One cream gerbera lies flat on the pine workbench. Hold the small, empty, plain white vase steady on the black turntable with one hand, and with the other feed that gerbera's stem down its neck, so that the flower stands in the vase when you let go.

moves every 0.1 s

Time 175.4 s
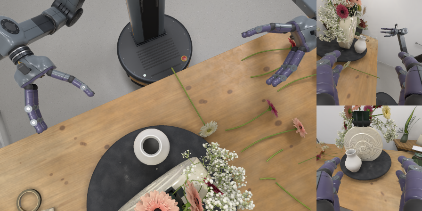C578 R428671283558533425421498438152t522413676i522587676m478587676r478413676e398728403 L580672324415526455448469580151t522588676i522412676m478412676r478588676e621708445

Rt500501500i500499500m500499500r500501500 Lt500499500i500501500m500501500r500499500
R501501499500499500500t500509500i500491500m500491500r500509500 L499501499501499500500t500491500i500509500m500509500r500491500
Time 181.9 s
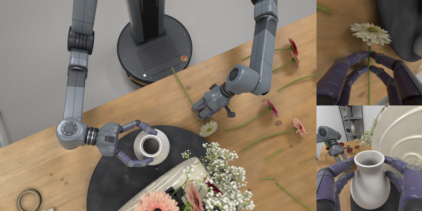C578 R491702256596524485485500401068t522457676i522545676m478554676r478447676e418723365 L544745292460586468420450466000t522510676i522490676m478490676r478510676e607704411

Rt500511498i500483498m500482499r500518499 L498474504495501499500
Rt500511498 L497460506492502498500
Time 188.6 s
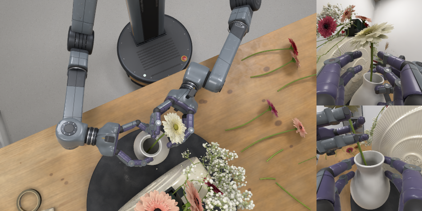C578 R491702256596525485485500401066t522458676i522543676m478553676r478448676e418723365 L503680262456473414414485549042t522531676i522470676m478470676r478530676e590714407

hold
hold
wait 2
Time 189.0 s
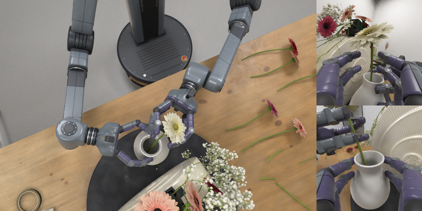C578 R491702256596525485485500401066t522458676i522543676m478553676r478448676e418723365 L503680262456473414414485549044t522531676i522468676m478469676r478531676e590714407

Rt500505499i500493499m500492500r500508500 L501501502t500508500i500492500m500492500r500509500
Rt500499500i500499500m500500501r500500501 L502501505
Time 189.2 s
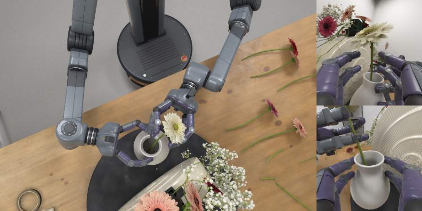C578 R491702256596525485485500401067t522458676i522544676m478554676r478448676e418723365 L504680263456473414414485549051t522535676i522465676m478465676r478535676e590714407

Rt500498500i500502500m500502500r500499500 L505502509t500507500r500507500
Rt500498500i500503500m500503500r500498500 L507503512
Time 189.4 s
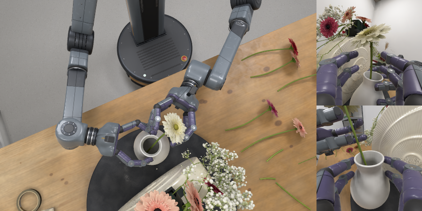C578 R491702256596525485485500401070t522456676i522545676m478555676r478446676e417723365 L505681265456473414414485549059t522539676i522461676m478461676r478539676e591715409

Rt500497500i500504500m500504500r500497500 L509505517
Rt500489500i500510500m500507500r500492500 L511506522
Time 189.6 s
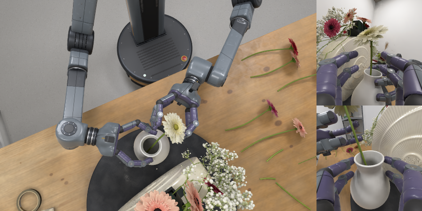C578 R491702256596524485485500401074t522455676i522547676m478557676r478445676e418723365 L507682269456473414414485549060t522540676i522461676m478461676r478539676e593716412

R497499501t500481500i500517500m500515500r500484500 L513505525
R492497502t500478500i500522500m500519500r500480500 L514505527
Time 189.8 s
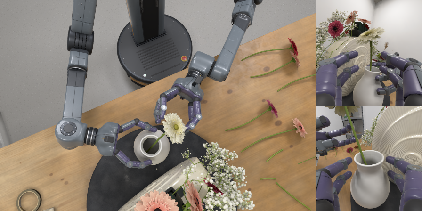C578 R490702257596524485485500401097t522442676i522558676m478566676r478435676e417723365 L510683275456473414414485549060t522540676i522461676m478461676r478539676e596718418

R485495503t500484500m500513500r500487500 L514504528
R478494503m500504500r500496500 L513504528
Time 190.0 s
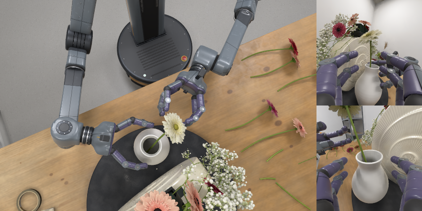C578 R486701257596524485484500401119t522431676i522569676m478575676r478426676e416723366 L513684281456473414414485549060t522540676i522461676m478461676r478539676e599720424

R471492505t500497500m500497500r500503500 L513502527
R466492506m500496500 L513501526
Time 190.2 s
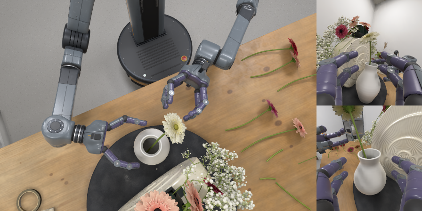C578 R479699258596524485484500401121t522430676i522570676m478573676r478428676e413722367 L516684287456473414414485549060t522540676i522461676m478461676r478539676e602721430

R462490506e487497504 L511501522
R462490506 L509501517
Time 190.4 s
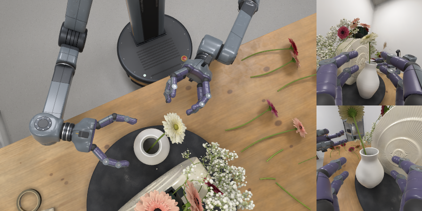C578 R470697260596524485484500401122t522430676i522570676m478571676r478429676e410721368 L518685292456473414414485549060t522540676i522461676m478461676r478539676e604721435

R465492505 L507500511
R470493504 L504500507
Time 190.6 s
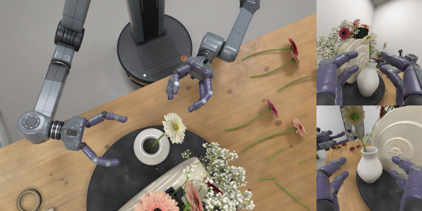C578 R463696261596524485484500401122t522430676i522570676m478571676r478429676e407720369 L520685294456473414414485549060t522540676i522461676m478461676r478539676e606721438

R480495503
R488496502
